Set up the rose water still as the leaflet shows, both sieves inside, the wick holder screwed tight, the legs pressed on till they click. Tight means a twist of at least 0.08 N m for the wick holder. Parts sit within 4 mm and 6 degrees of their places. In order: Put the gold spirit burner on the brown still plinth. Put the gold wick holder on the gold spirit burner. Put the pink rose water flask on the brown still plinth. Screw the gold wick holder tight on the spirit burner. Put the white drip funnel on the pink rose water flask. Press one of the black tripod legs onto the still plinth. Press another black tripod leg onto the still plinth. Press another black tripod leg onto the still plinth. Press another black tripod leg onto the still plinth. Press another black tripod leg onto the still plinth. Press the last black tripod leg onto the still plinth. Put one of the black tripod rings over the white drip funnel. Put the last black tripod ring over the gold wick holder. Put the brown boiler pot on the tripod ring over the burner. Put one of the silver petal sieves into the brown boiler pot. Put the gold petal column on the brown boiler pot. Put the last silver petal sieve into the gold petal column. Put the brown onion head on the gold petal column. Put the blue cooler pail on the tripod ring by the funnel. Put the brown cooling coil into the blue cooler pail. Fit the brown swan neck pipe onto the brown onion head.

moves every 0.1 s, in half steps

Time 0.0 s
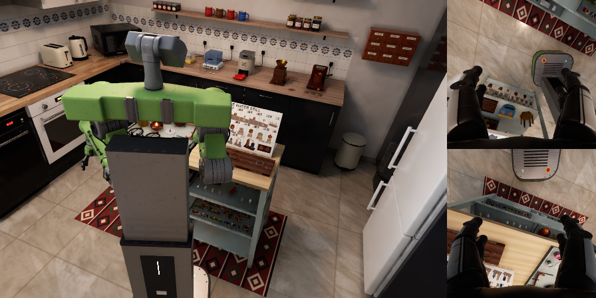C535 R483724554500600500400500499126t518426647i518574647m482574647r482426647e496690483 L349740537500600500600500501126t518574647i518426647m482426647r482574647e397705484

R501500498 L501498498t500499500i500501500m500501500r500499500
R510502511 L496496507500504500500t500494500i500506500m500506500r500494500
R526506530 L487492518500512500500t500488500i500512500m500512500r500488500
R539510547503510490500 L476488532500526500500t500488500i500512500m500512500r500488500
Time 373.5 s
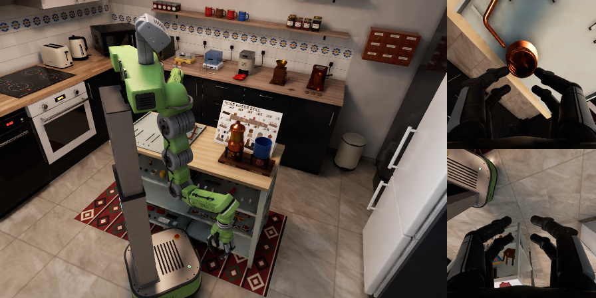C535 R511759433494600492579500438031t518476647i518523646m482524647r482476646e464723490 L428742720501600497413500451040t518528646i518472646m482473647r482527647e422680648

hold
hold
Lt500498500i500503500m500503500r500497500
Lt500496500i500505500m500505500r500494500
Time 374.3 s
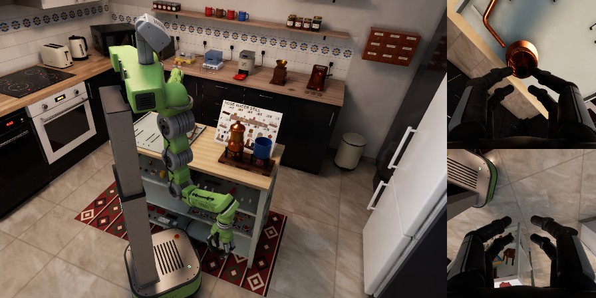C535 R511759433494600492579500438031t518476647i518523646m482524647r482476646e464723490 L428742720501600497413500451027t518522646i518479646m482480647r482519647e422680647

Lt500496500i500505500m500505500r500494500
Lt500496501i500505500m500506500r500494500
Lt500496501i500505500m500506500r500494500
Lt500496500i500499500m500506500r500494500
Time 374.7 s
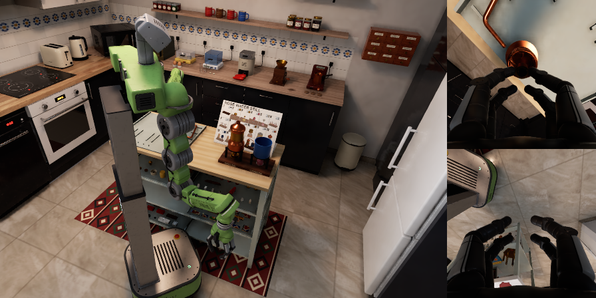C535 R511759433494600492579500438031t518476647i518523646m482524647r482476646e464723490 L428742720501600497413500451020t518518647i518483647m482486647r482512647e422680647

Lt501500500i500499500m500506500r500494500
Lm500506500r500494500
Lm500506500r500494500
Lm500506500
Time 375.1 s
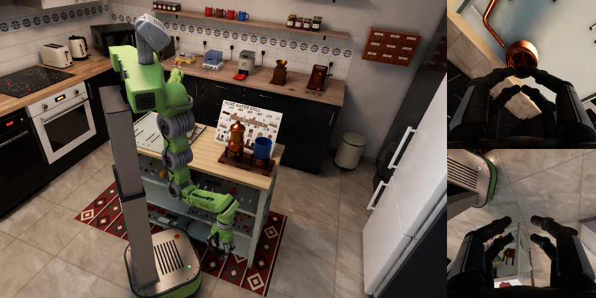C535 R511759433494600492579500438031t518476647i518523646m482524647r482476646e464723490 L428742720501600497413500451021t519518647i518481647m482492647r482506647e422680647

Lt500487495i500517493m500516492r500484491
Lt500475488i500533483m500530480r500469479
Lt499468482i500543473m500540468r500459467
Lm500539470r500461469
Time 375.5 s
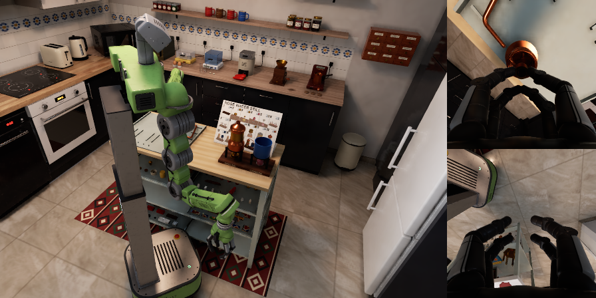C535 R511759433494600492579500438031t518476647i518523646m482524647r482476646e464723490 L428742720501600497413500451015t518515646i518484646m482495646r482504646e422680647

Lm500538471
hold
Lt501471484r500462470
L500502507
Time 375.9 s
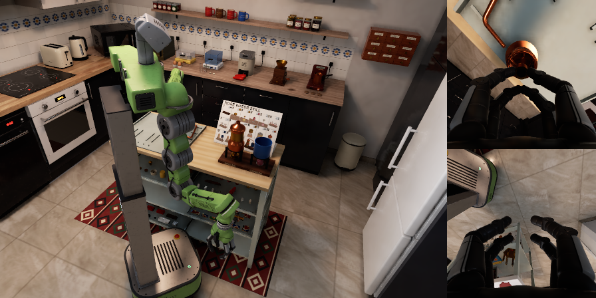C535 R511759433494600492579500438031t518476647i518523646m482524647r482476646e464723490 L428742720501600497413500451015t518515646i518484646m482495646r482504646e422680647

L500484507
L503462507
L507434504
L514412499
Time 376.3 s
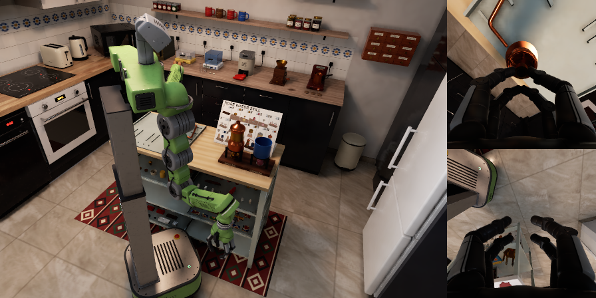C535 R511759433494600492579500438031t518476647i518523646m482524647r482476646e464723490 L428732720501600498413500451015t519515646i518484646m482495646r482504646e423678647

L531394495
L549388488500500500500
L567390482507500497500e523452470
L579396478513500494500e526464457
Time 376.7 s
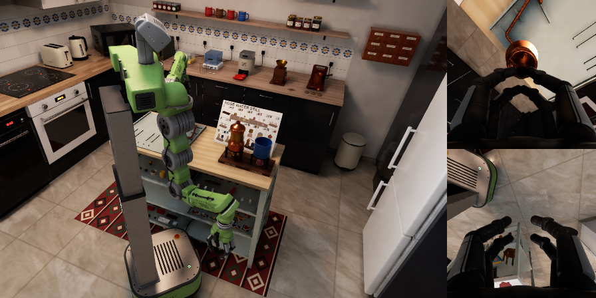C535 R511759433494600492579500438031t518476647i518523646m482524647r482476646e464723490 L439708716503600502413504451015t519515646i518484646m482495646r482504646e426669645

L587404473514500492500e529470452
Re503500495 L593412470514500492500e529464452
L599418469513500494500e534464453
Re505502496 L601424468513502494500e535460451
